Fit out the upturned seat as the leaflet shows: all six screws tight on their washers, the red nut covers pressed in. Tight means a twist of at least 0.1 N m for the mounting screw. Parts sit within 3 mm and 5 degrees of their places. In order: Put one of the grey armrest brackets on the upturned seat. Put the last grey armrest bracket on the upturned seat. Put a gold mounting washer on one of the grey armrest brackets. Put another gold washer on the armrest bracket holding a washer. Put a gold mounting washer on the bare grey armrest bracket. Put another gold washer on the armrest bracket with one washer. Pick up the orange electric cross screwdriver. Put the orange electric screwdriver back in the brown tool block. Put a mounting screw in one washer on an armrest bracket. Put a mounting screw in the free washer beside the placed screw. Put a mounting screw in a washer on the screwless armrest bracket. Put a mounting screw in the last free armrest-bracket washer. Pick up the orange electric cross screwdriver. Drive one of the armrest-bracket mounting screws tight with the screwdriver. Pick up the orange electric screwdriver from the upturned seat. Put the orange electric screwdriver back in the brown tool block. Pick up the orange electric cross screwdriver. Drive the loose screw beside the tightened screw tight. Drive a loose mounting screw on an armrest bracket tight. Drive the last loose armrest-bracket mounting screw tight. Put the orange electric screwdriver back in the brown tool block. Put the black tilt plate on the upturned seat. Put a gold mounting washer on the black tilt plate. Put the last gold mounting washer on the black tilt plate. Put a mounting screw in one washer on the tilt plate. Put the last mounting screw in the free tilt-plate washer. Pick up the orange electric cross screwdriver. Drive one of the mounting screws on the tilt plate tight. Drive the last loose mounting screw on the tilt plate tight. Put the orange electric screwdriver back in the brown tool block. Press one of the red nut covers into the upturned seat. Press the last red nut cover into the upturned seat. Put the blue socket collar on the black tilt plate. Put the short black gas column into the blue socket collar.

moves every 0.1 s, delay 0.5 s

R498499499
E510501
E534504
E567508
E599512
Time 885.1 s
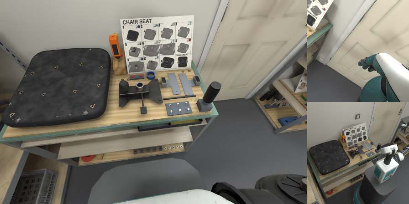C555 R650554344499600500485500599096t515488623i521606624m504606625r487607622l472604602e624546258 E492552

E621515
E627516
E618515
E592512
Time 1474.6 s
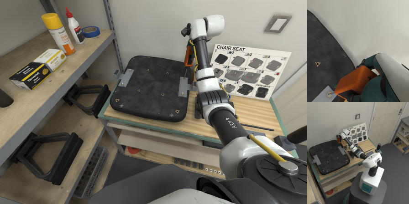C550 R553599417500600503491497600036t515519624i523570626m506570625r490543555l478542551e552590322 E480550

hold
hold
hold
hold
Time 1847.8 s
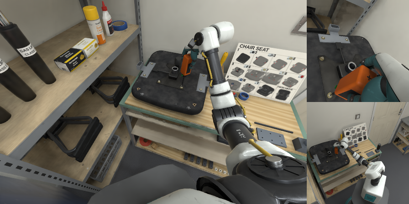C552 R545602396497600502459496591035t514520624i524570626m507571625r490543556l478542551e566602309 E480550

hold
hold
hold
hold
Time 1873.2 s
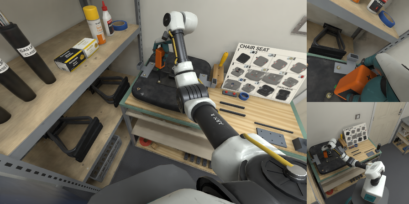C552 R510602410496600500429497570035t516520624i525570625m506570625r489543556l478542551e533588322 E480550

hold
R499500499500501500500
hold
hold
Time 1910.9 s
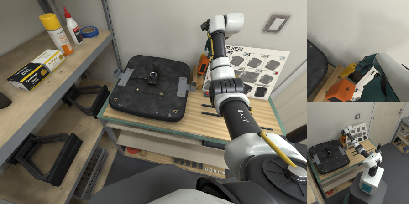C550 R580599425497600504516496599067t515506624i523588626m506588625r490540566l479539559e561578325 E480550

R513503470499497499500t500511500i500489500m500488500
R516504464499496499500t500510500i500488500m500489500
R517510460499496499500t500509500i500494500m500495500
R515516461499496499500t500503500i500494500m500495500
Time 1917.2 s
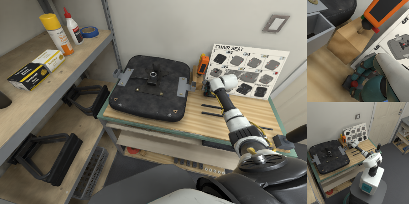C550 R592657400500600502507498600015t515532624i524562625m506562625r491540559l478540553e581607294 E480550

Rl500500502
R499499499r499500502
Rl501499503
R499499500l500500502
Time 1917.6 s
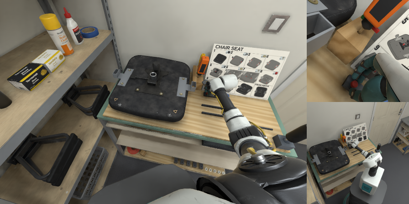C550 R592657400500600502507498600017t516531624i524564626m506563625r491540562l478540555e581607294 E480550

R499499499l500500501
Rl500500501
R500500499
R500500499
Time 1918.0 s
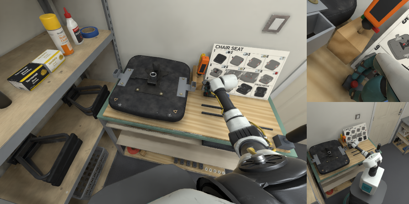C550 R592657400500600502507498600018t515530624i524564625m507564625r490540565l478540557e581607294 E480550

R499498499
hold
hold
hold
hold
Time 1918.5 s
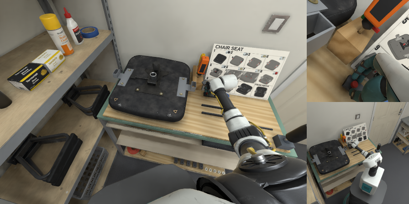C550 R592657400500600502507498600018t515530624i524563625m507564625r490540566l478539560e581607294 E480550

hold
Rt500505500i500496500m500495500
Ri500495500
Rt500505500i500495500
Rt500505500i500494500m500495500
Rt500499500i500494500m499500500
Rt500502499i500498499m500499499
Rt501507498i499498499m500498499r500500499l501500499
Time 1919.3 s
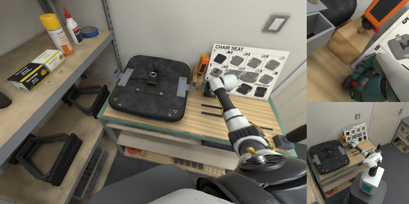C550 R592657400500600502507498600014t515532624i524562626m507562625r490540566l478539560e581607294 E480550

Rt501510497i499498498m500496498r500500497l501500497
Rt501508498m500497499
Ri499496499r500500497l501500497
Rr500500497l501500497
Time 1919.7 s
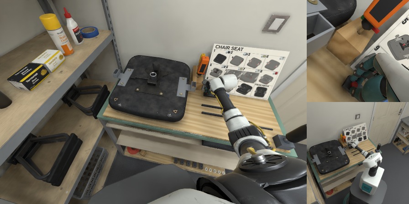C550 R592657400500600502507498600010t515533625i524557626m506559626r490540566l478539560e581607294 E480550

hold
Rt501508498m499496499r500500497l500500498
Ri499496498r500501497l500501498
Rt501509497m499496498
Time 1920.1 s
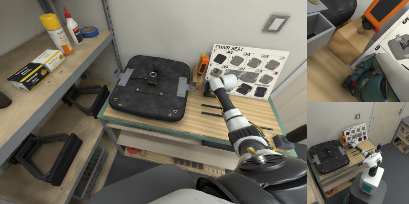C550 R592657400500600502507498600008t515536624i524558625m507559625r490540563l479539557e581607294 E480550

R500498498m500496498r500501498l500501498
R499497498r500501498
R499496498i499495499
R499495499t500508498r500501499l500501499
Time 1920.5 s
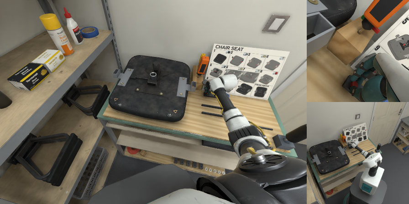C550 R592657400500600502507498600008t515535624i524558626m506559625r490540560l479539554e581607294 E480550

R499495499
R499494499
R500494499r500501499
R500493499
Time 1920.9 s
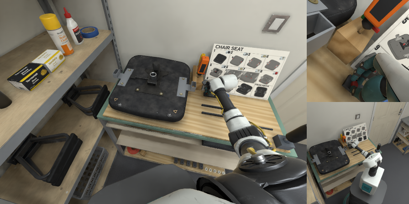C550 R592657400500600502507498600007t515536624i524558625m506558625r490541557l479540552e581607294 E480550

R499492499
R499491499
R499491499
R499493498
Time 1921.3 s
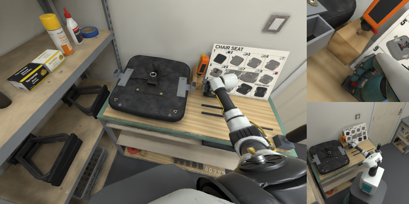C550 R592656400500600502507498600007t515536624i524558626m506558625r490541557l478541551e582607294 E480550

hold
R499497499
hold
hold
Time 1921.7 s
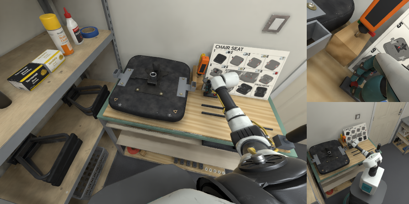C550 R592653400500600502507498600007t515536624i524558626m506558625r490542556l478541551e583606294 E480550

R499491498
R498482496500499500500
R497471495
R495464494500498500500
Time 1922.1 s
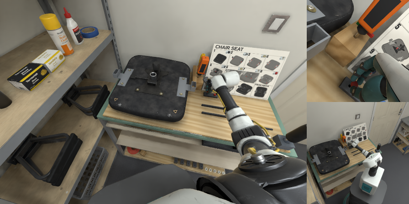C550 R592652400500600502507498600007t515536624i524558626m506558625r490542556l478541551e583606294 E480550

R493460492501497500500
R489461490500496500500
R481467486500493500500
R472472484500491500500
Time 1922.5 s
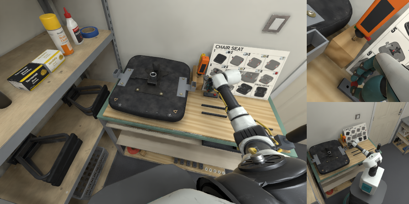C550 R592648399500600502506498600007t515536624i524558626m506558625r490542556l478541551e585605293 E480550

R466482482500489500500
R463489482500488501500
R462494482499487501500
R463495482499487500500
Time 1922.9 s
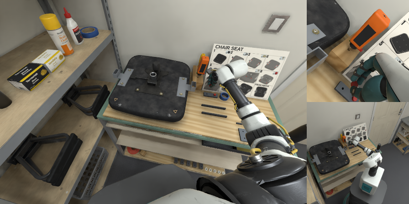C550 R588633396500600503502497600007t515536624i524558626m506558625r490542556l478541551e592600291 E480550

R463495481500487500500
R463496481500487500500
R462496481499487500500
R462496481500486501500
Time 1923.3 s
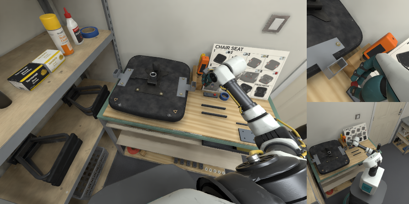C550 R575627389500600503486497599007t515536624i524558626m506558625r490542556l478541551e597597288 E480550

R464498480500484501500
R469500478500483500500
R473502478499482500500
R477503479499482500500
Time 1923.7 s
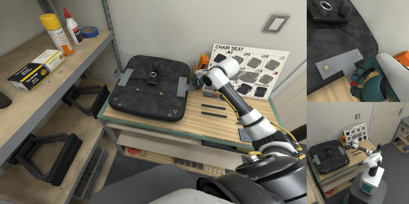C550 R560626382500600503468498595007t515536624i524558626m506558625r490542556l478541551e596600285 E480550

R481504480500482500500
R484505480500482500500
R486505480500482500500
R487505480499482500500
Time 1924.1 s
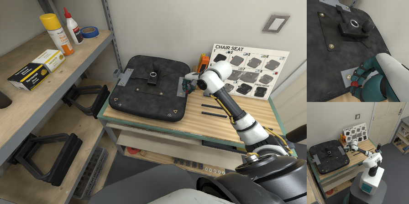C550 R546626374499600503447497585007t515536624i524558626m506558625r490542556l478541551e592605284 E480550

R488505481500482500500
R489505481500482500500
R489506482500482501500
R489507484499483500500
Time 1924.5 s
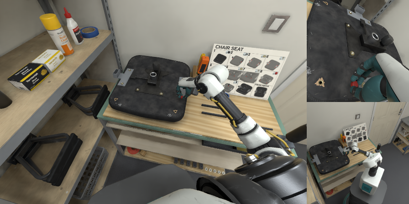C550 R539628365499600502428498569007t515536624i524558626m506558625r490542556l478541551e593606282 E480550

R491508487499484500500
R494508491500486500500
R497507494500490500500
R498506496500493500500
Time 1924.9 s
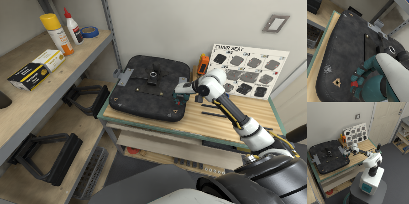C550 R534631358499600502412498548007t515536624i524558626m506558625r490542556l478541551e595605280 E480550

R498503498500496500500
R499500499
hold
hold
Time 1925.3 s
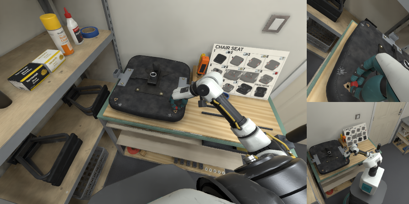C550 R531635353498600501404498528007t515536624i524558626m506558625r490542556l478541551e593606280 E480550

hold
hold
hold
R499500500
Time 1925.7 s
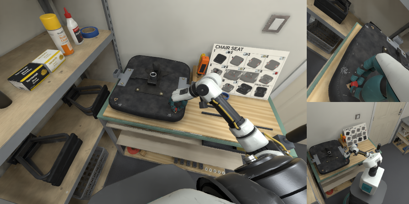C550 R531636352498600501403498524007t515536624i524558626m506558625r490542556l478541551e592607280 E480550

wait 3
R499499501
R498500501
R498501501
R499502501
R499501500
R499500499
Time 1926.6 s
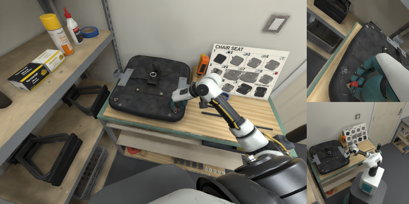C550 R531636352498600501403498524007t515536624i524558626m506558625r490542556l478541551e592608280 E480550

hold
hold
hold
hold
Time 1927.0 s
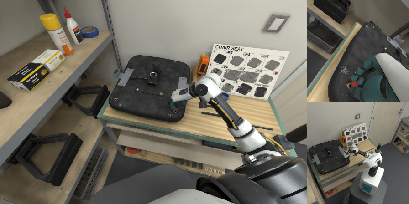C550 R531637353498600501403498524007t515536624i524558626m506558625r490542556l478541551e591609280 E480550

R500499500
R500500500
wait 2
R499500499
hold
R500500499
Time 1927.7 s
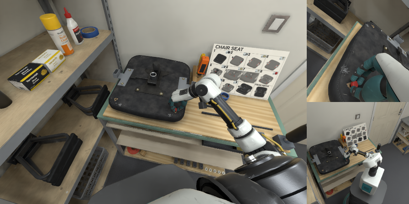C550 R531638353498600501403498524007t515536624i524558626m506558625r490542556l478541551e591609280 E480550

R499500499
R499500499
R499500499i499496498m500495498r499501500
R499501499
hold
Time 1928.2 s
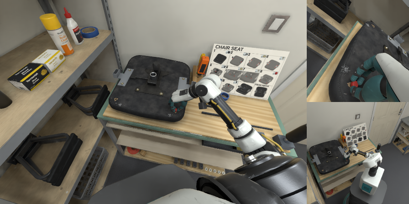C550 R531638353498600501403498524007t515536624i524558626m506558625r490542556l478541551e591609280 E480550

R499498499
hold
hold
R499499500
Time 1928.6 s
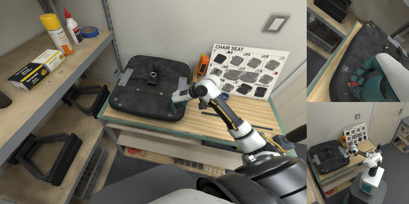C550 R531639353498600501403498524004t515538624i524556625m506558625r490542556l478541551e591609279 E480550

hold
hold
hold
R499500500t502510497i499495499m499493497
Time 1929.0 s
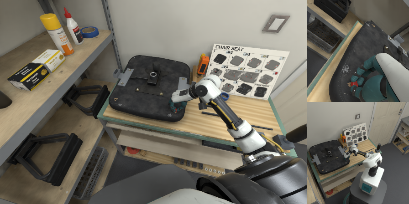C550 R531639353498600501403498524004t514537624i523556625m506558625r490543556l478541551e591609279 E480550

Rt502512496
R499500500i499494498
Rt502512496i499493498m500493497
R499500499
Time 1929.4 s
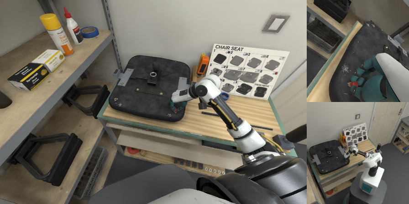C550 R531639353498600501403498524004t514537624i523556625m506558625r490543556l478541551e591609280 E480550

R499500499
R499500499
R499500499
R499500499
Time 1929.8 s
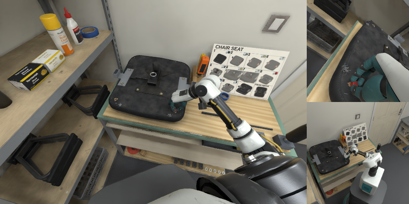C550 R531639353498600501403498524003t515538624i524556625m506557625r490543556l478541551e590609280 E480550

hold
R500500499
hold
hold
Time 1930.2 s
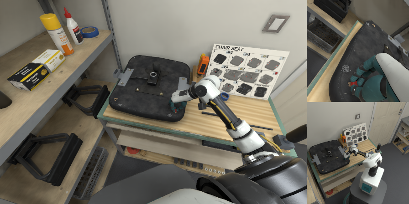C550 R531640353498600501403498524003t515539624i524556626m506557625r490543556l478541551e590610279 E480550

hold
hold
hold
R499500499
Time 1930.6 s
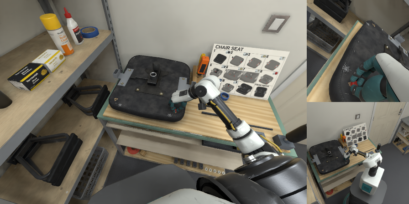C550 R531640353498600501403498524003t515539624i524556626m506557625r490543556l478541551e590610279 E480550

R499500500
Rt500511497i498493497
R499500500
hold
R499500499
R499500499
hold
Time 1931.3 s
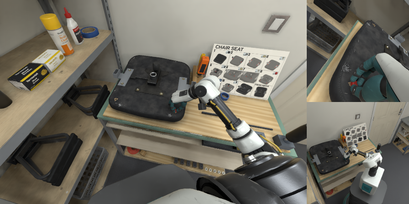C550 R531640353498600501403498524003t515539624i524556626m506557625r490543556l478541551e590610279 E480550

hold
hold
hold
hold
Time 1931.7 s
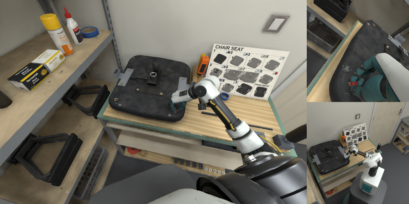C550 R531640353498600501403498524003t515538624i524556625m506557625r490543556l478541551e589610279 E480550

hold
Rt501506498i499497499m500496498
Rt501500500i500499500m500499500l500500501
Rt500498500i500502500m500502500l500500501
Rt500496500i500504500m500505500l501500500
Rt500493500i500507500m500508500r500499502l501500501
Rt500492500r500499505l502499504
Rt500492500m500503501r500498506l500500504
Rt500493500r500499503l501498505
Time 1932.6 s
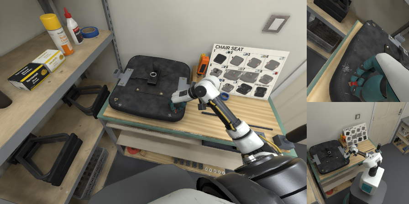C550 R531640353498600501403498524004t515537625i524556625m506557625r490543556l478541551e590610279 E480550

Rr500498504
Rl501499503
R499498499t500499500r500499503
R499496499r500500502
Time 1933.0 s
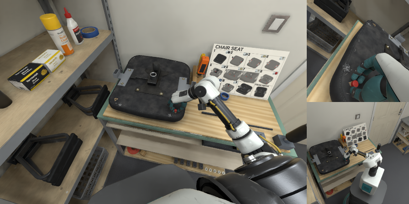C550 R531640353498600501403498524015t515533624i524562625m506564625r490542558l478541553e589610279 E480550

R499493500t500502501l500500501
R499491500t500503501
R498492500t500503500
hold
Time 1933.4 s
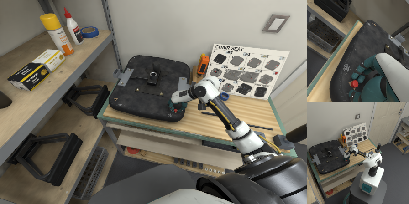C550 R531640353498600501403498524022t515527624i524564625m506564626r490540564l479539558e589610279 E480550

hold
hold
R499497499t500504500i500495500m500494500
R499497498
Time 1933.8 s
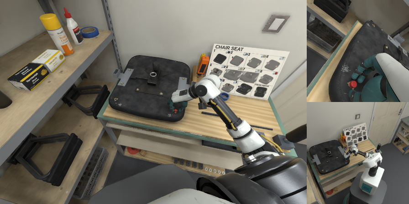C550 R531639353498600501403498524021t515528625i524564625m506564626r490540566l479539559e590609280 E480550

Rt500504500i499494500m501494500
Rt500504500i499494500m500494500
Rt500504500i500494500m500494500
Rt500504500i500494499m500494499
Rt500504500i500495499m500496499
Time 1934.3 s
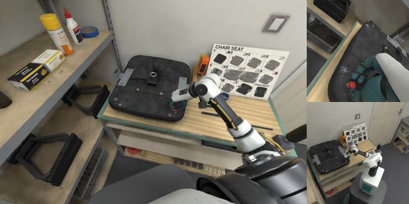C550 R531638353498600501403498524017t515530624i524563626m506563626r490540566l479539560e590609280 E480550

Rt500504500i500497500
Rt500505500
Rt500501500
Rt501509497i498495498m500495498r500500499l500500499
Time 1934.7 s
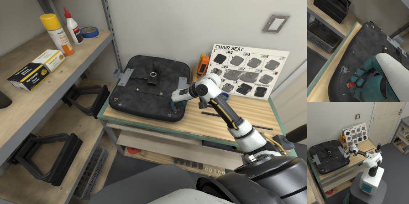C550 R531637353498600501403498524004t515536624i524555626m506555626r490540566l479539560e591609280 E480550

Rt502521491i497489495m499490495r500500497l500500497
R499500500t504531484i495484493m498485492l501500497
R499501500t504531483i496485492m498486491r500500497
Rt504529484i495486493m499487492r500500497l501501498
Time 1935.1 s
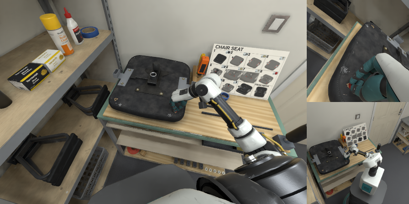C550 R531637353498600501403498524000t515540625i524551626m506551625r490540566l479539560e591608280 E480550

R499500499l500500498
Ri496484492r500500497l500500498
R499500499t505527485r500501497l500500498
Rl500501498
